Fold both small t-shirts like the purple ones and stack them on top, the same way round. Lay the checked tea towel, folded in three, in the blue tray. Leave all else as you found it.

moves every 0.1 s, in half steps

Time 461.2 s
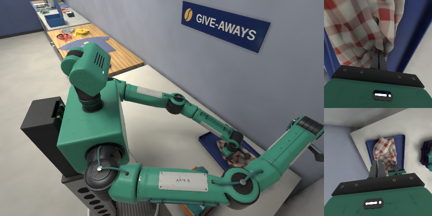C544 R639672350512599507413514453004e553626297 L603736384513599506413515453002e517656424

hold
R497498501500500500509
hold
hold
R496498502500500500497
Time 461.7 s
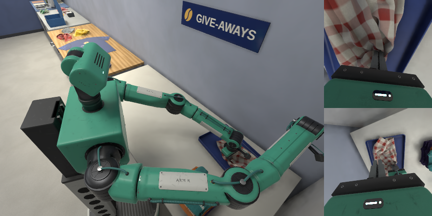C544 R639672350512599507413514453003e553627298 L603736384513599506413515453002e517656424

hold
hold
hold
R497512498499500502540
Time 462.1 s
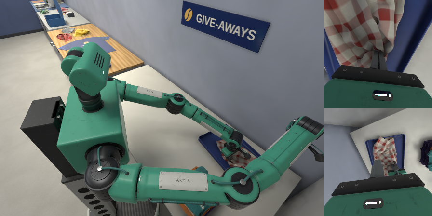C544 R639672350512599507413514453000e553627298 L603736384513599506413515453002e517656424

R493526496
R487544494497500505500
R484556492496500507500
R487560494496498507500
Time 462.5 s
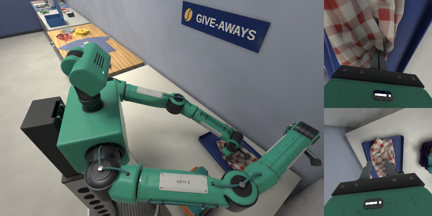C544 R637681349508600505413510452040e553631297 L603736384513599506413515453002e517656424

R490558494497500505500
R489556491497500505500
R488556490496500507500
R489556491496500507500
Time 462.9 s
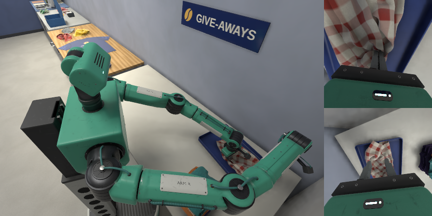C544 R635694346504600502412504452040e553637297 L603736384513599506413515453002e517656424

R491554492497500505500
R490542494497500505500
R490530494
R493514496
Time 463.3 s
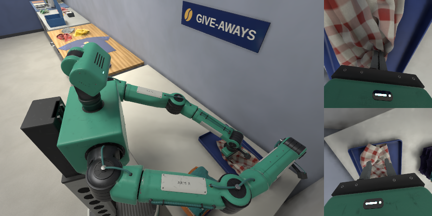C544 R634704345500600500412500452040e553641299 L603736384513599506413514453002e517656424

R497504498
hold
hold
R498502503500506500506
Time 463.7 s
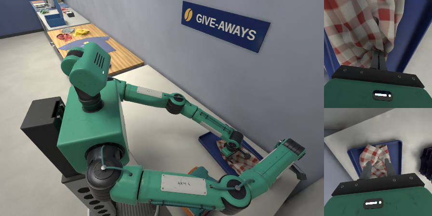C544 R634705345500600500412500452040e552642298 L603736384513599506413514453002e517656424

R497508505500514500500
R497514505500524500500
R497518505500530500500
R496520507500532500500
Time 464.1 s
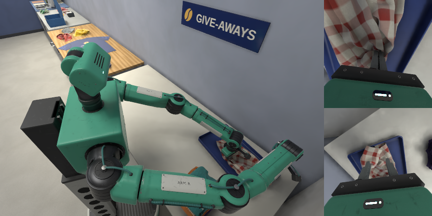C544 R634709345500600500405500470046e552643300 L603736384513599506413514453002e517656424

R497518508500534500500
R497518508500534500500
R498520506498532499500
R498520503498532499500
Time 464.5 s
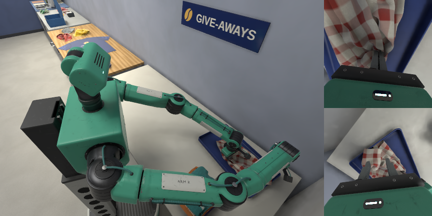C544 R634713347500600500400500494046e552646302 L603736384513599506413514453002e517656424

R498518503500532500500
R496514502500526500500
R495510504500518500500
R496504502500510500500
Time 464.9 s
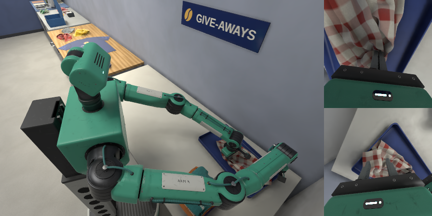C544 R634716347500600500401500512046e552647303 L603736384513599506413514453002e517656424

hold
hold
R496496502500498500500 L495500504
R496494502500494500500 L494492506
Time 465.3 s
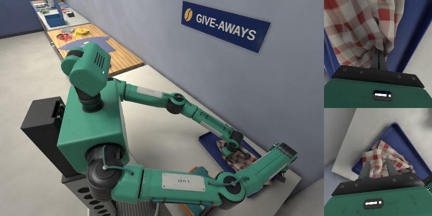C544 R634716347499600500401499512046e552647303 L603736384513599507413514453002e517656424

R496494502500490500500 L493480507499500502500
R493492503500488500500 L492468509
R493492503500488500500 L491466511499500502500
R493494503500488500500 L490470512499500502500
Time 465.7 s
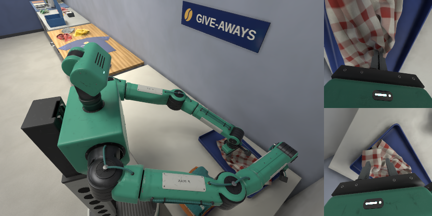C544 R634715348499600500400499503046e552647303 L602730386512599506413513453002e518653429

R493496503500484500500 L485478519498500503500
R493496503500482500500 L478486526498500503500
R491494504499482497500 L472488539498500503500e498490551
R489494502499482497500 L470488547498500503500e494488558
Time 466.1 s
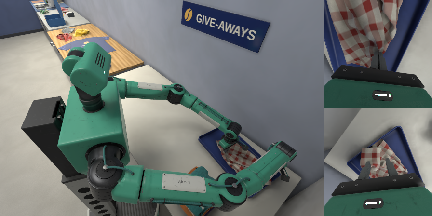C544 R633715348500600500401500490046e552647302 L598727393509599505413511453002e518651439

R489494502500480500500 L470488550498500503500e492492557
R492496505500480500500 L469490549498500503500
R492498505500482500500 L469496544498500503500
R491498504500484500500 L470498540498500503500
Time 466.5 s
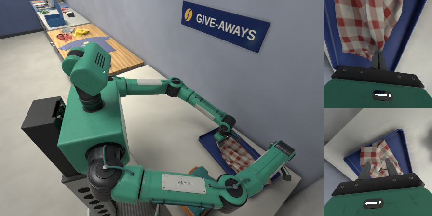C544 R632715349500600500403500476046e552647301 L592726403507600503412508453002e515649453

R492498502500486500500 L472500537498500503500
R493498503500488500500 L477498533498500503500
R493496503500490500500 L480496532
R492496505500490500500 L481496533500500504500
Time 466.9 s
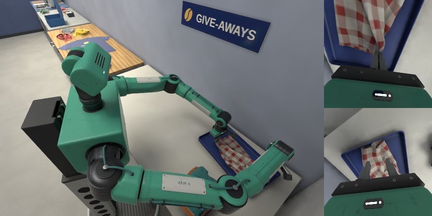C544 R631715349500600500406500467046e552647300 L588726410505600502412506453002e512649462

R493498503500488500500 L481496533
R493498503500488500500 L481498530498500503500e489498524
R493500503500490500500 L478500531498498503500e489498524
R494500501500490500500 L477500528498500503500e487500525
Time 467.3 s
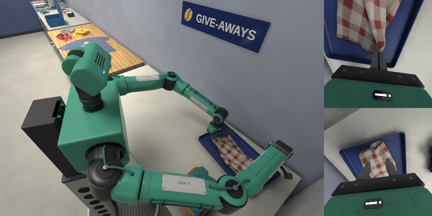C544 R630715350500600500409500459046e552647300 L584726416502600501412503452002e510648469

R494500501500488500500 L478500526498500503500
R493500503500488500500 L480500523498500503500
R494502501500492500500 L484498521
R496502500500494500500 L486498515499500502500
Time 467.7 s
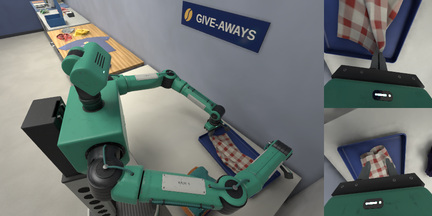C544 R630716350499600500412499453046e552647300 L580726421501600500412501452002e507648474

L492498509
hold
hold
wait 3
R494496501
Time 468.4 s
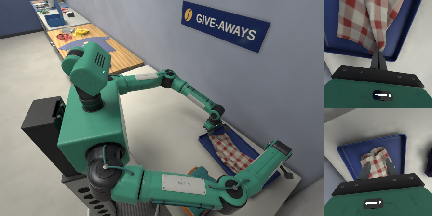C544 R630716350499600500412499452046e552647300 L580726422500600500412500452002e506648475

L498500499
R496496500
hold
hold
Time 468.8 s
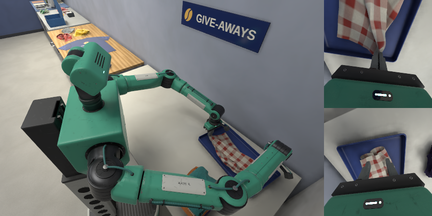C544 R629716350499600500412499452046e552647299 L580726422500600500412500452002e507648475

R490506496500500500492
R484514495
R479526492500500500492
R477532492500500500492
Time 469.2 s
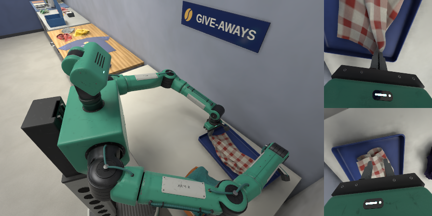C544 R626720349499600500412499452030e551649296 L580726422500600500412500452002e507648475

R478534493500500500492
R483530494501500498492
R485528498500500500492
R488528497500500500492
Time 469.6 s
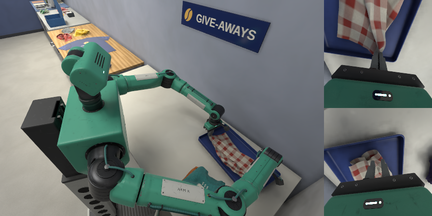C544 R623727348499600500412499452014e550652293 L580726422500600500412500452002e507648475

R491526499500500500492
R494528498500500500494
R496524500500500500496
R496520500500500500497
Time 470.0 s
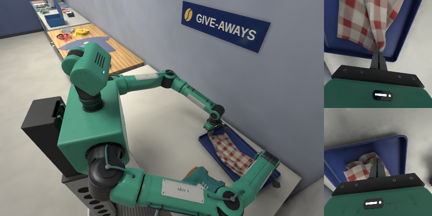C544 R623733348499600500412499452000e549655294 L580726422500600500412500452002e507648475

R497516501
R497514501
R497512501
R497510501
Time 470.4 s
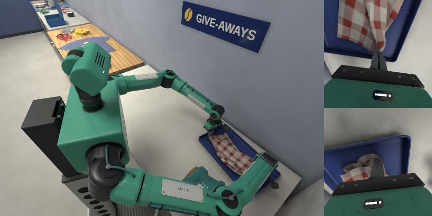C544 R623737348499600500412499452000e549657295 L580726422500600500412500452002e507648475

R498508499
hold
hold
L500500504
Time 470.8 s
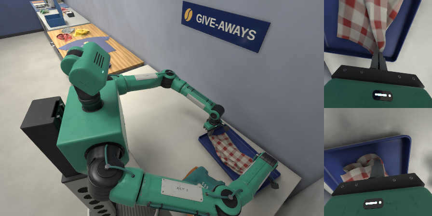C544 R623737348500600500412500452000e549657295 L580726422500600500412500452002e507648475

L496498510
L498496515
L497496519
L497496519
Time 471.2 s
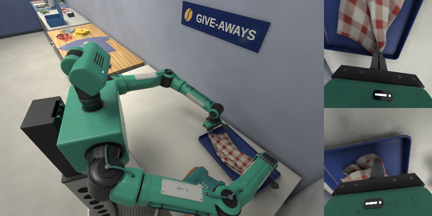C544 R623737348500600500412500452000e549657296 L579726425500600500412500452002e506648477

L497494519
L495494518
L495494518
L497494519
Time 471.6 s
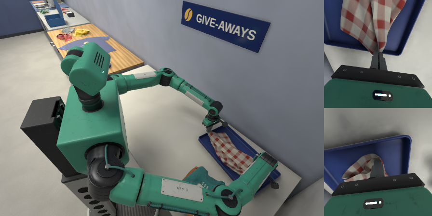C544 R623737348500600500412500452000e549657296 L579725429500600500412500452002e504648480

L497496519
L496498517
L498496511
L497496505
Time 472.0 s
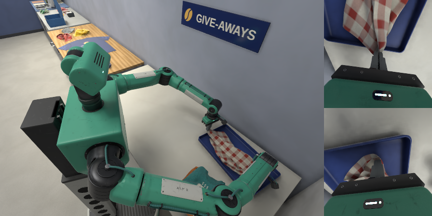C544 R623737348500600500412500452000e549657296 L579725432500600500412500452002e503647482

hold
hold
L500500500
hold
hold
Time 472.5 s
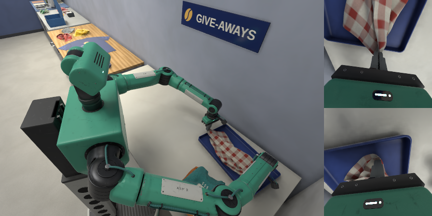C544 R623737348500600500412500452000e549657296 L579725432500600500412500452002e502647482

hold
L498498503
L496496510e503496499
L493494515e498492506
L489494517
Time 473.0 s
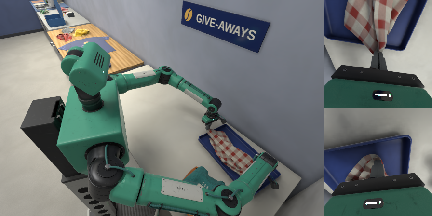C544 R623737348500600500412500452000e549657295 L578724434500600500412500452002e502646483

L488496516
L488494519
R496508500500500500500 L491492518
L492492516
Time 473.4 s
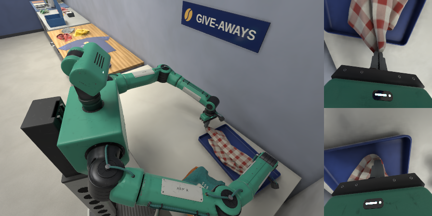C544 R623737348500600500412500452000e549657295 L576723438501600500412500452002e499645487

L493494515
L494494510
hold
hold
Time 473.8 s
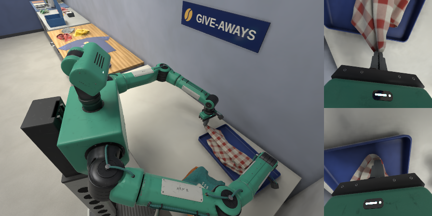C544 R623737348500600500412500452000e549657295 L575722440500600500412500452002e498645489

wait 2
L497498501
L498496503
L497494508
L495494511
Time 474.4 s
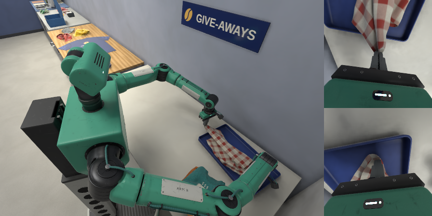C544 R623737348500600500412500452000e549657295 L575722441500600500412500452002e498644489

L492492512
L491492513
L491492513
L491490513
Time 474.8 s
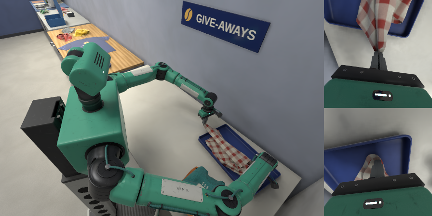C544 R623737348500600500412500452000e549657295 L573720444501600500412500452002e496644492

R495508497 L491490513
L493490515
L494490513
L493490515
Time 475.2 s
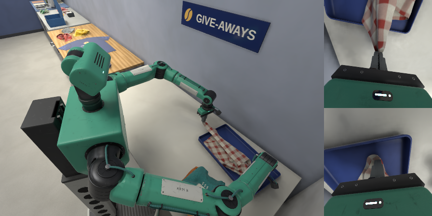C544 R623737348500600500412500452000e549657295 L572718446501600499412500452002e494643494

L492490516
L493490515
L495494508
hold
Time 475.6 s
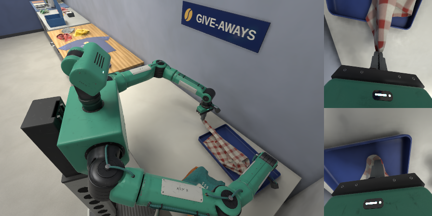C544 R623737348500600500412500452000e549657295 L571717449501600499412500452002e492642496

L497498501
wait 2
L496498502
L495498504
L496498507
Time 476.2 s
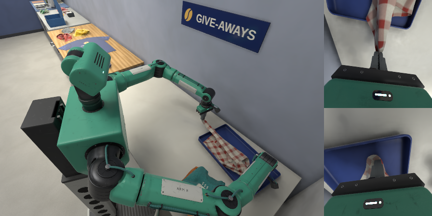C544 R623737348500600500412500452000e549657295 L571716449501600499412500452002e492642496

L495498508e504494498
L494498510
L495496508
L496496510
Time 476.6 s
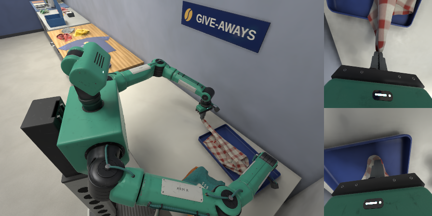C544 R623737348500600500412500452000e549657295 L570716451501600499412500453002e491641497

L495496511
L495498511
L495498508
L495496508
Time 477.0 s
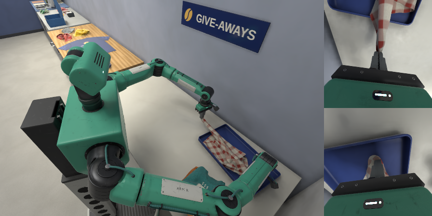C544 R623737348500600500412500452000e549657295 L570716452501600499412500452002e490641498

hold
L497496505
hold
hold
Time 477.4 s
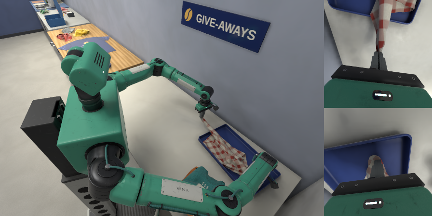C544 R623737348500600501413500452000e549657295 L569715453501600499412500452002e490640499

hold
L500500496
L504502486
L510504478
L512506474
